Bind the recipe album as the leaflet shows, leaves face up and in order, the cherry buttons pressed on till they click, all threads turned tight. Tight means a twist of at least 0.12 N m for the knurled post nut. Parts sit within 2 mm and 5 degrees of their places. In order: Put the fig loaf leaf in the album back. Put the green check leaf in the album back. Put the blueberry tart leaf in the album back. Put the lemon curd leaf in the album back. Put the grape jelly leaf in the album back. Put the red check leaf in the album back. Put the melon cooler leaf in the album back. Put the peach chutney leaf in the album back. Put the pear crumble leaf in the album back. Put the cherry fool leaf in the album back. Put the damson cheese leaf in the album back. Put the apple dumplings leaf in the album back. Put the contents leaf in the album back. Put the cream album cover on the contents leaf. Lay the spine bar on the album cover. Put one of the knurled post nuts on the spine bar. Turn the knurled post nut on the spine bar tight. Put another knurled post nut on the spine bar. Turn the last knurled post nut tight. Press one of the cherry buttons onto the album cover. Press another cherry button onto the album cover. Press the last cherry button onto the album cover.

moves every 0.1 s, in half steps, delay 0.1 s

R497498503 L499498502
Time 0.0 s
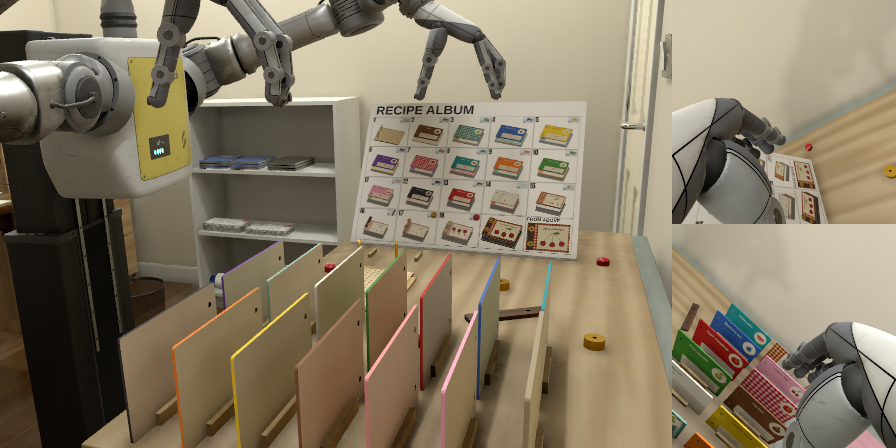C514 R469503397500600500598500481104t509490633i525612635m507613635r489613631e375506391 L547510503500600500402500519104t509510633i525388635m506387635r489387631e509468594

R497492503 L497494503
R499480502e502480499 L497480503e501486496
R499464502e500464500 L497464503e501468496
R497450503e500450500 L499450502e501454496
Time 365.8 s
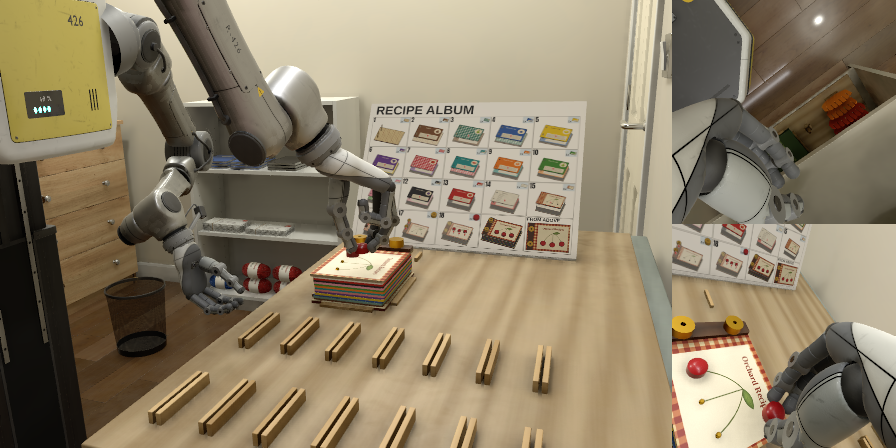C514 R504560462499600501597501523013t516535634i526565636m507563635r489544566e439444411 L443609539587534465532406488014t516464634i525434636m506434635r489433631e403546631

R468502555495546504500t501506499m499498500e521502567
Re510502535
hold
hold
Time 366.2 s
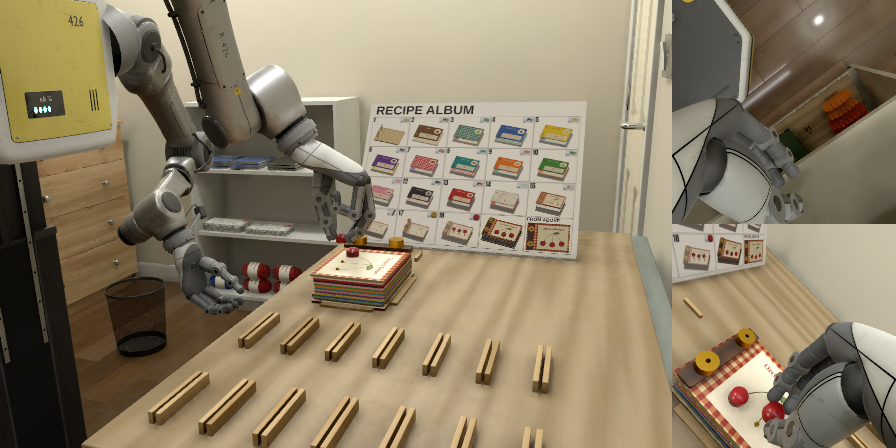C514 R498560474497600500599503488013t516535634i526565636m507563635r489544566e444442425 L443609539587534465532406488014t516464634i525434636m506434635r489433631e403547631

hold
hold
R494522502499500498500e508534483
R492542500501500498500e512562469
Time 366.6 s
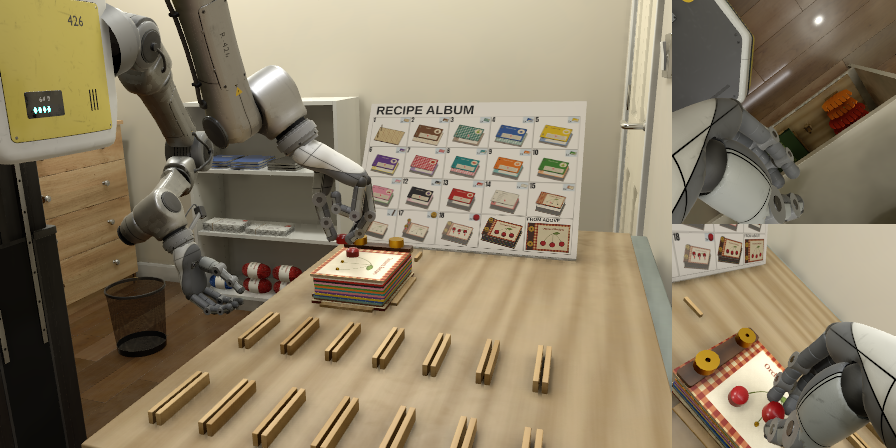C514 R498560474497600500599503489013t516535635i526565636m506563636r489544566e444442426 L443609539587534465532406488014t516464634i525434636m506434635r489433631e403546631

R493540498e511558472
R499518498
R498506501
R496504501
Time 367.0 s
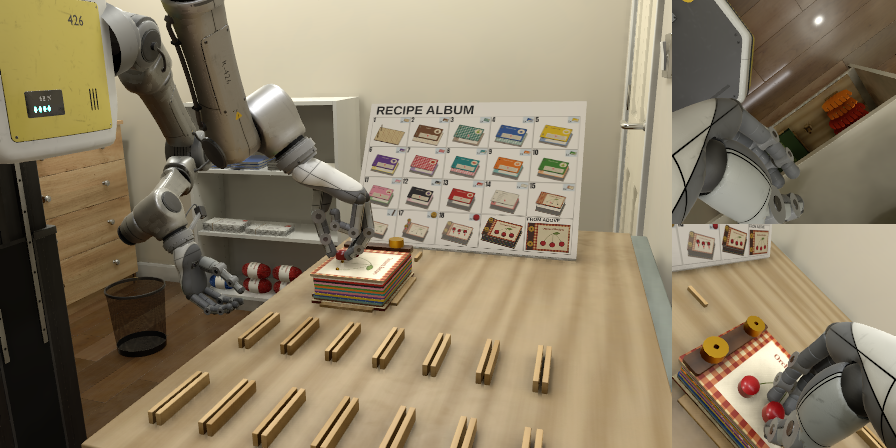C514 R497567474498600500599502489013t516535635i526565636m506563636r489544566e446451421 L443609539587534465532406488014t516464634i525434636m506434635r489433631e403546631

Re500512492
R498502499
R498504499e500520485
R498506499e501526483
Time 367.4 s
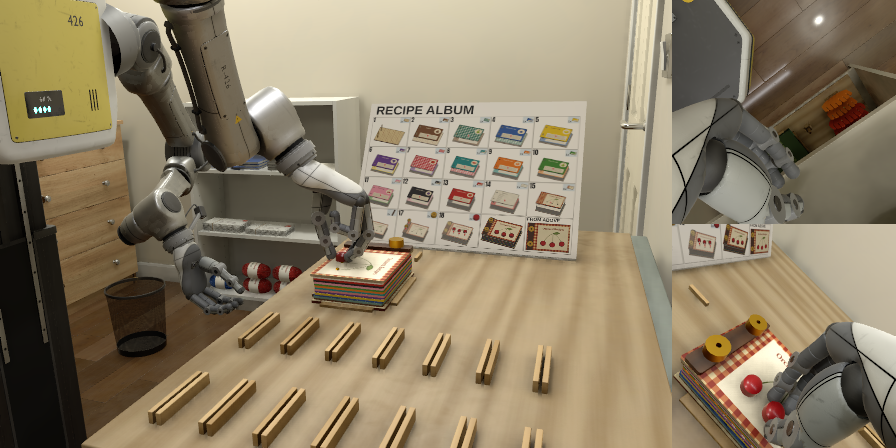C514 R497567474498600500599502489013t516535635i526565636m506563636r489544566e446453420 L443609539587534465532406488014t516464634i525434636m506434635r489433631e403546631

R498506499
R498504499
hold
hold
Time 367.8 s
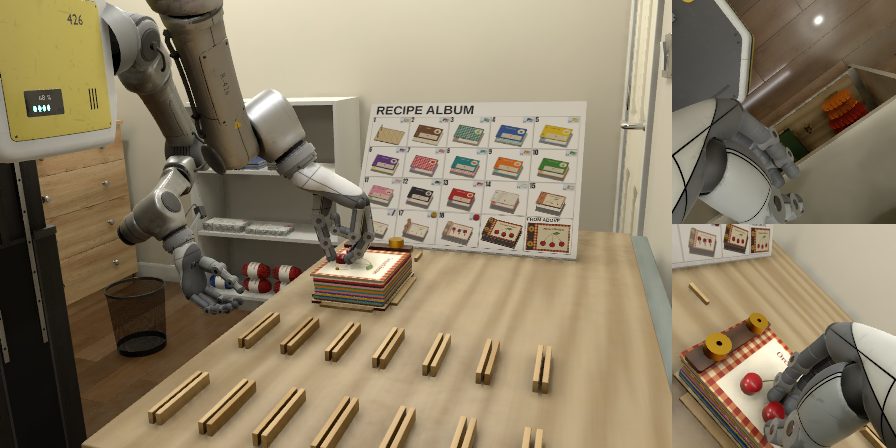C514 R497568474498600500599502489013t516534635i526565636m506563636r489544566e446456418 L443609539587534465532406488014t516464634i525434636m506434635r489433631e403546631

R498498499
hold
hold
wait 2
R498502499t501504499i499497499m500499500
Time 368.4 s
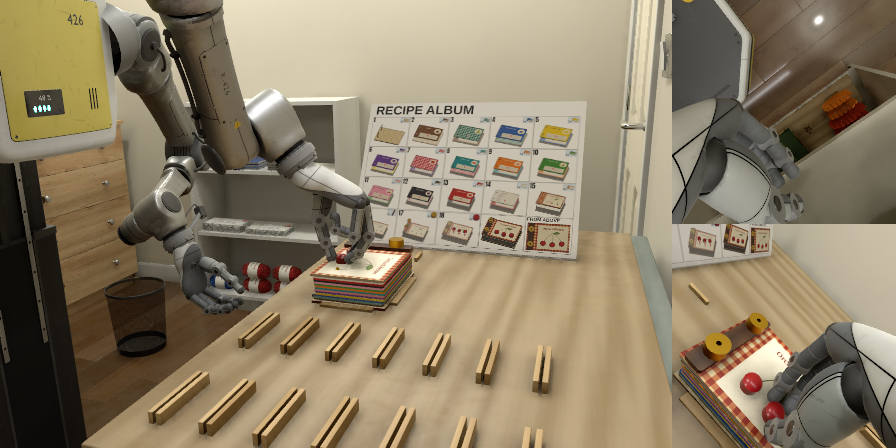C514 R497568474498600500599502489013t516534635i526565636m506563636r489544566e446456418 L443609539587534465532406488014t516464634i525434636m506434635r489433631e403546631

R498504499t500501500i500499500m500499500
Rt500499500i500501500m500501500
R496500499
R496494499t500499500i500502500m500502500
R498484499t500499500i500502500
R498460499t499496500i500504500m500504500
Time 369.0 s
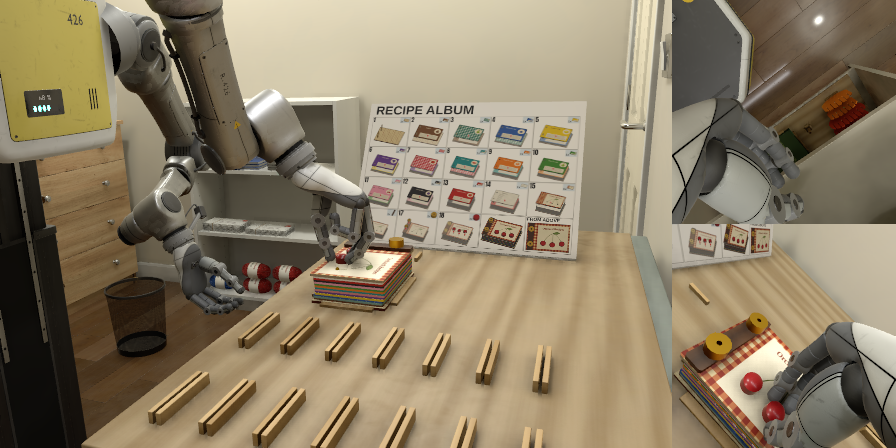C514 R497568474498600500599502489016t516533635i526566636m506564636r489544566e446456418 L443609539587534465532406488014t516464634i525434636m506434635r489433631e403546631

R498444499t499494500i500507500m500508500r500500502e488450503
R498456499m500508500r500499504
R496482501t500498499i500503499r500499504
hold
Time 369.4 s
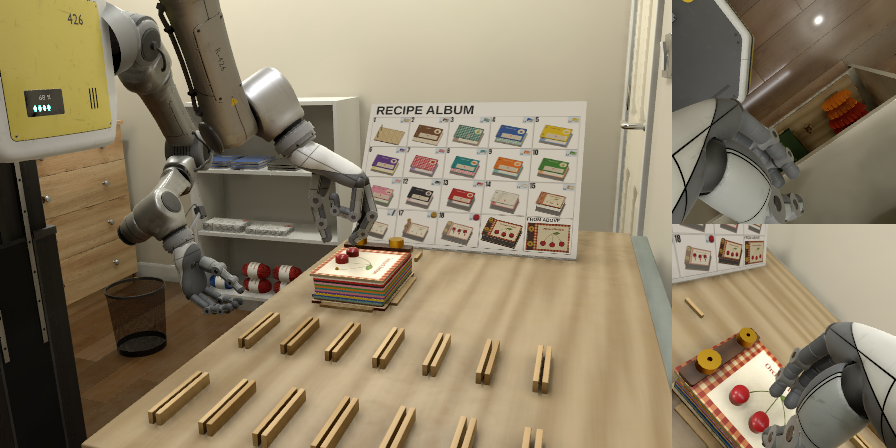C514 R497560474498600500599502489028t515528635i526573636m506571636r489544568e444448418 L442609539587534465532406488014t516465634i525434636m506434635r489433631e403546631

Rr500500502
hold
hold
R498498499
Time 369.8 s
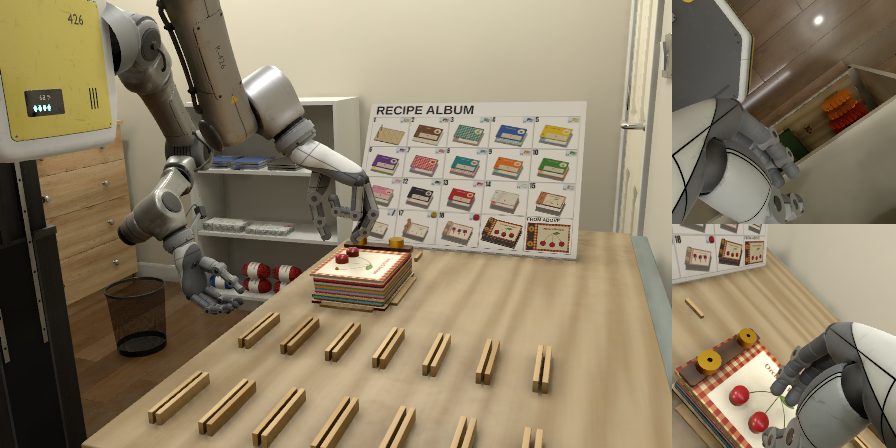C514 R497560474498600500599502489030t515528634i526573635m506573636r489543571e444448418 L443609539587534465532406488014t516464634i525434636m506434635r489433631e403546631

R497498497
hold
hold
hold
R492498523499468498500t500499500i500501500m500502499
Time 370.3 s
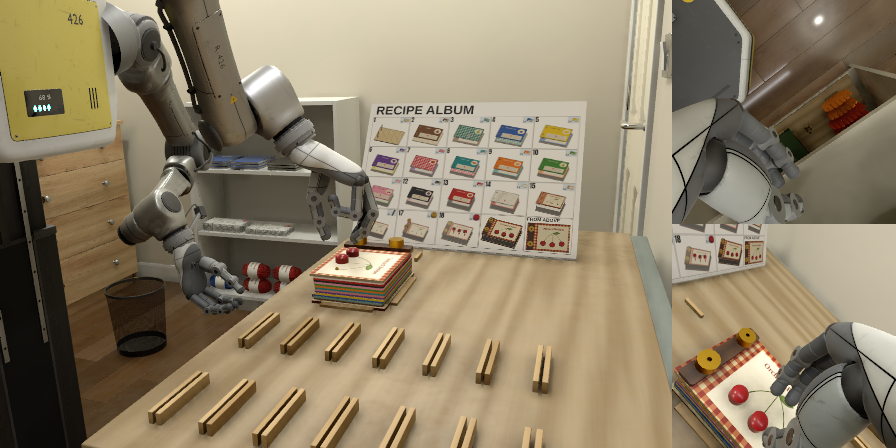C514 R497560474498600500599502489030t515528634i526573635m506573636r489543571e444448418 L443609539587534465532406488014t516464634i525434636m506434635r489433631e403546631

R489500547501438498500e498512486
R486500558501422498500e497514484
R484500559501420498500e501518487
R486498558501420498500e502518491
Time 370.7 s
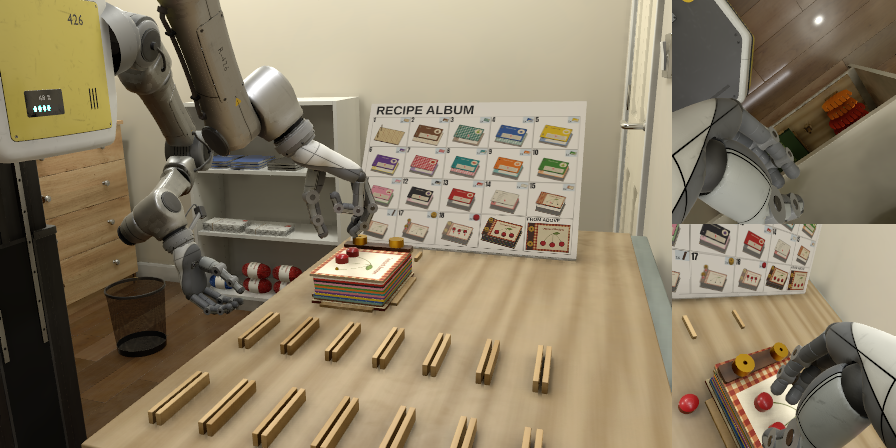C514 R496560482499600499597501523032t515527634i526574635m506575635r489543571e443450416 L443609539587534465532406488014t516464634i525434636m506434635r489433631e403546631

R486500558502420499500e506520500
R485508556502422501500e511528509
R486518552504422501500e515538516
R490550536504430499500
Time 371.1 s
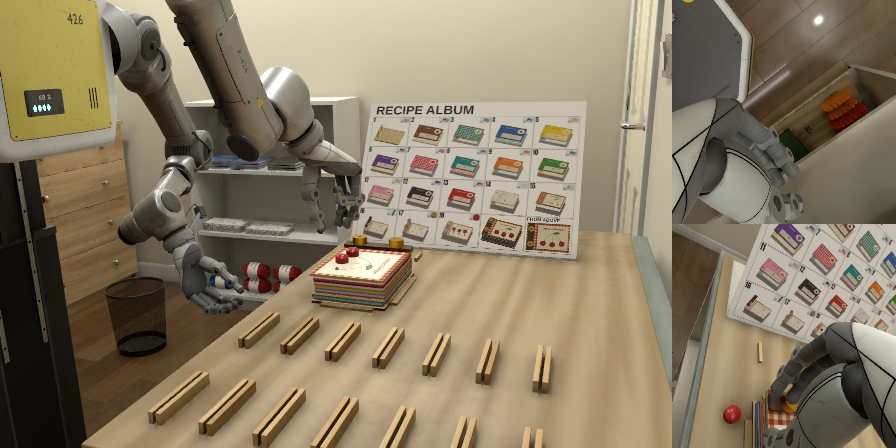C514 R494560492500600499575501566032t515527634i526574635m506575635r489543571e445453417 L443609539587534465532406488014t516464634i525434636m506434635r489433631e403546631

R492576517502444499500
R493560506502466501500
R496522501
hold
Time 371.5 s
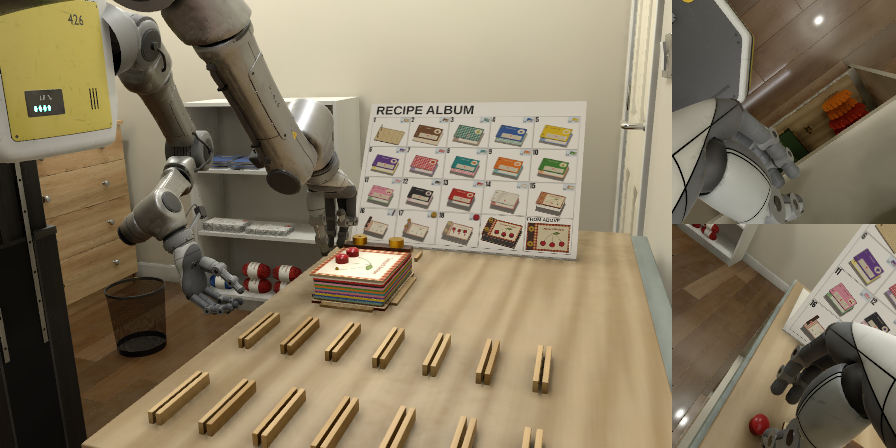C514 R492572499500600500537500593032t515527634i526574635m506575635r489543571e448466419 L443609539587534465532406488014t516464634i525434636m506434635r489433631e403546631

hold
R499516502t500501500i500499500m500499500
R501532504t500502500i499499500m501500500
R499534502t500504500i499498500m500499500r500500498
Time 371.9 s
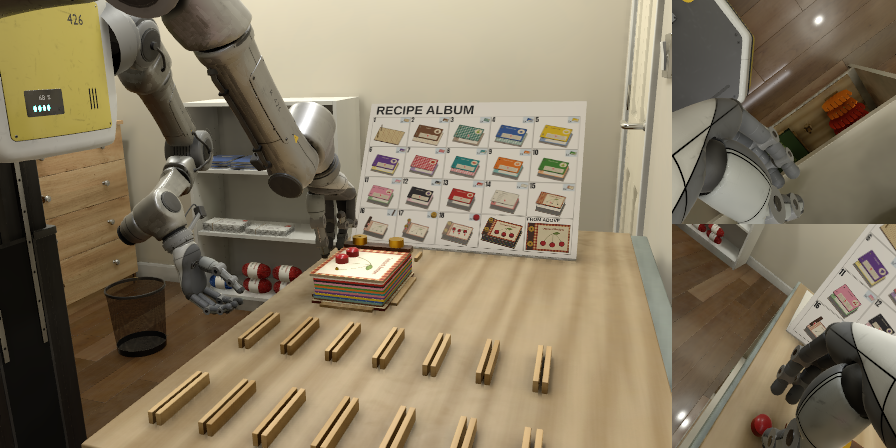C514 R492573499500600501536499593032t515527634i526574635m506575635r489543571e448468419 L442609539587534465532406488014t516464634i525434636m506434635r489433631e403546631

R496524501t500501500i500499500m500499500r499500500
R498514499t500502500i500498500r500500499
R498510499t500498500i500501500r500500502
R498512499i500501500
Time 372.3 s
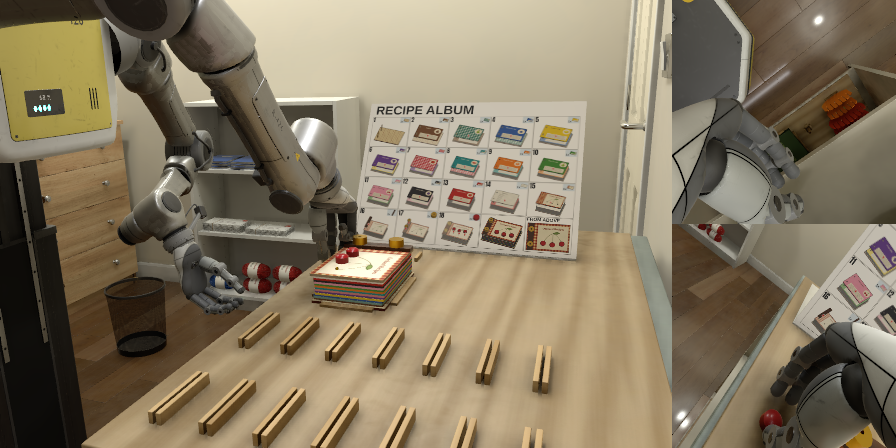C514 R492579500501600501536499593028t515529634i526572635m507574635r489543569e448473420 L443609539587534465532406488014t516464634i525434636m506434635r489433631e403546631

Rr500500503
Rr500500504
hold
Rr500500505
hold
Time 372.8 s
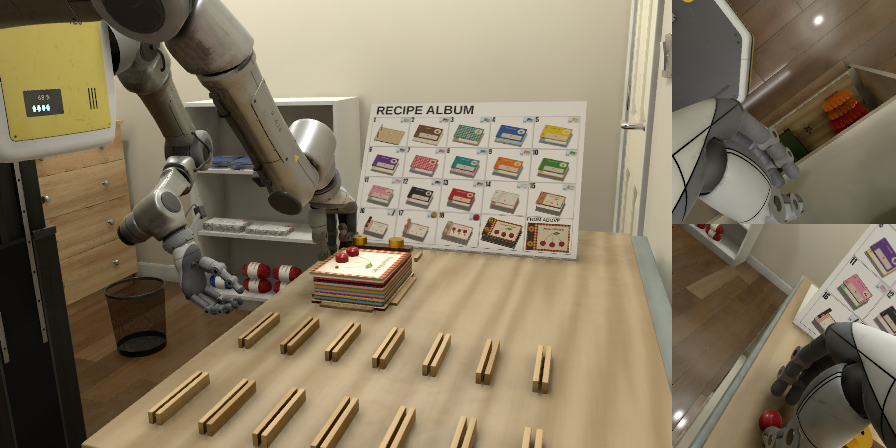C514 R493579500502600501536499593030t515528634i526573635m507574635r489543569e448474419 L442609539587534465532406488014t516464634i525434636m506434635r489433631e403546631

R495510497t500501500i500499500r500501504
R495508497t501504500i500495500m500496500r500501502
hold
R497506497501502504500i500495500m500496500
Rt500503500i500495500m500496500
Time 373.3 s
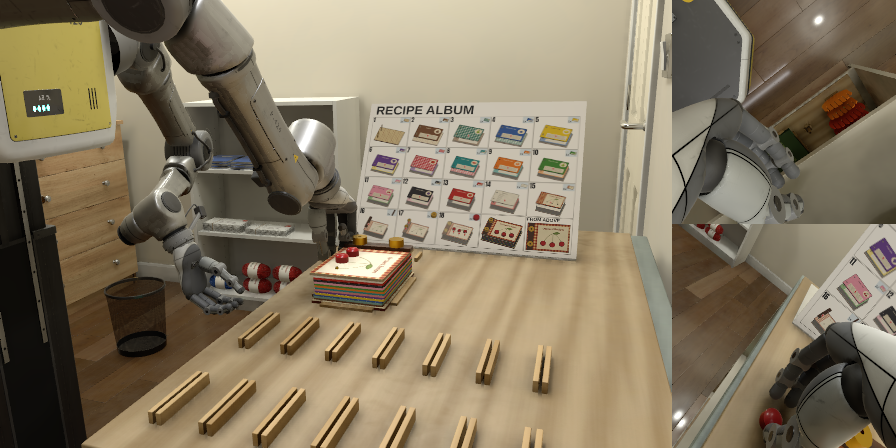C514 R492579500502600501537499593022t515531634i526569635m507570635r489543569e448474419 L443609539587534465532406488014t516464634i525434636m506434635r489433631e403546631

Ri500495500m500496501
Rt500503501i500495500m500496501
R495508497499500502500t500503500i500495500m500495500
Rt501504500i500495500m500494499
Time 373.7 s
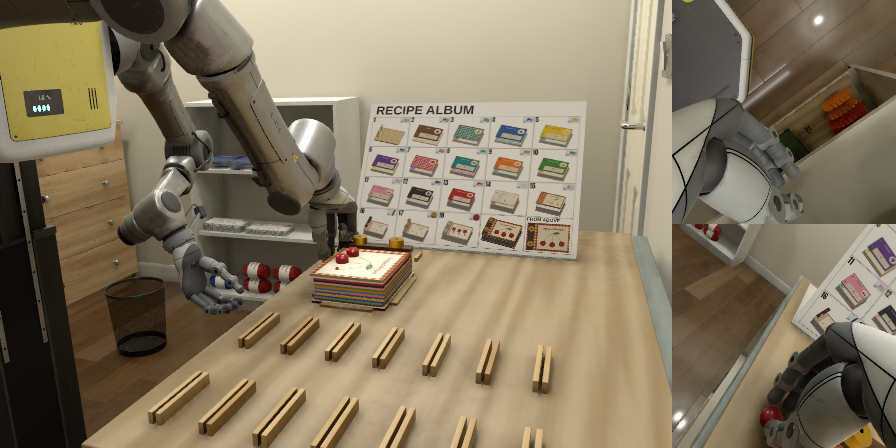C514 R492579500502600501537498593014t516534634i526563636m507566636r489544570e448474419 L442609539587534465532406488014t516464634i525434636m506434635r489433631e403546631

Rt500499500i500495500m500494500
Ri500499500m500495500
Rm500495500
Rt500504499i499497499m500499499
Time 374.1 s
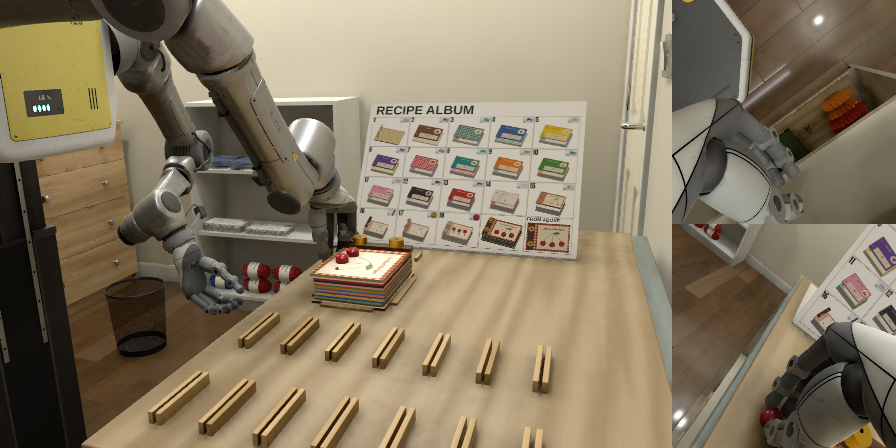C514 R492579500502600501537499593010t516533634i526560636m507559636r489544570e448473419 L443609539587534465532406488014t516464634i525434636m506434635r489433631e403546631

Rt501507499i499496499r500500499
Rr500500498
Ri500497499m500499499r500500497
Rr500500498
hold
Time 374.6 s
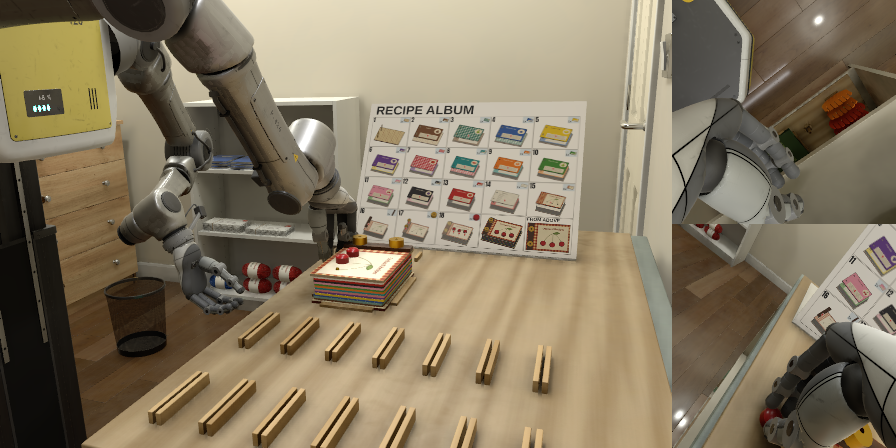C514 R492579500501600501537499593008t516535635i526559636m507559635r489544567e448473419 L443609539587534465532406488014t516464634i525434636m506434635r489433631e403546631

R496506499
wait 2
R496502499
R496492499501502502500
R497454497501512502500
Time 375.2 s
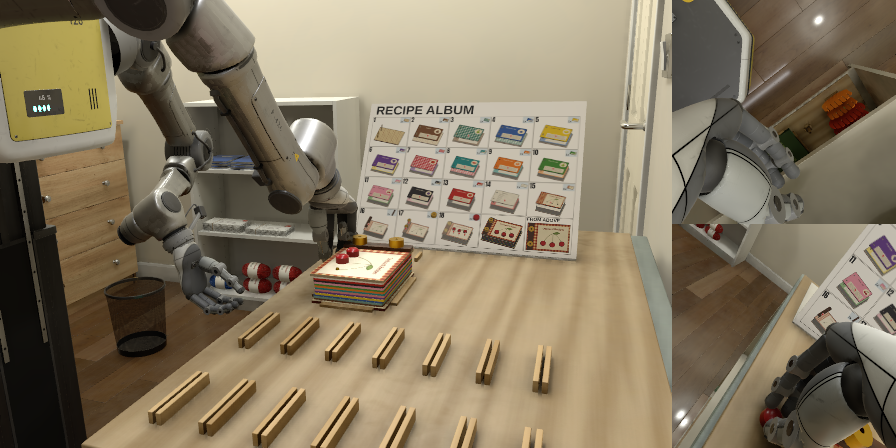C514 R492579500501600500537499593008t516535635i526558636m507559635r489544566e449473420 L443609539587534465532406488014t516464634i525434636m506434635r489433631e403546631

R498414494500526500500
R499406475500550500500i499498500m500498500r500500499
R500430450501570502500
R496518507500484500500t500500501i500499501m500499501r500499505
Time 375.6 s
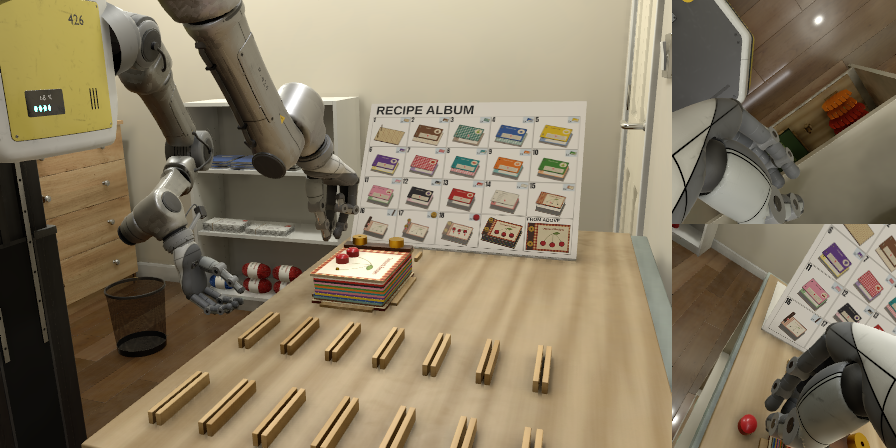C514 R493564497500600501559500580000t517540634i525555635m507557635r489544566e447459418 L443609539587534465532406488014t516464634i525434636m506434635r489433631e403546631

Rt500502501m500498501
Rt500503501
Rt501505500m500498500
Rt500502499i500499499
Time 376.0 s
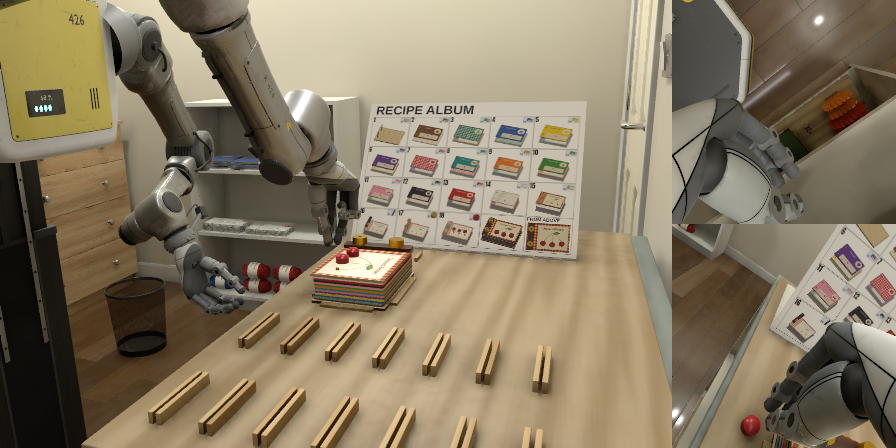C514 R493568499500600500548500588000t517541635i525555636m507556636r489543571e447462419 L443609539587534465532406488014t516464634i525434636m506434635r489433631e403546631

R494498500501496498500t500502499m500499499
R494506502499482496500t499496500i500505501m500505500
R494512502499470496500t498489500i501513501m500514500
R493516504499464496500t498486500i501518501m500517500
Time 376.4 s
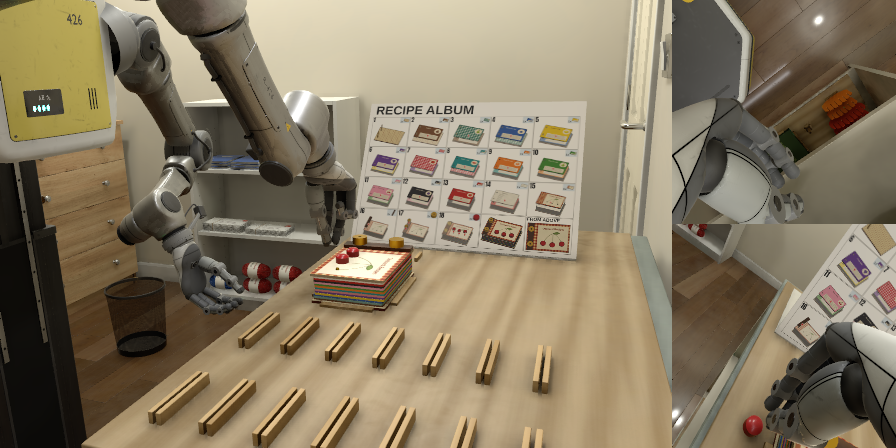C514 R492569500502600500541499591000t517541634i526558636m507558635r489543571e447463419 L442609539587534465532406488014t516464634i525434636m506434635r489433631e403546631

R492514502501462496500t498489500i500514500m500513500
R490514503501462496500i499507499
R492516502499466496500
R494524502499476496500
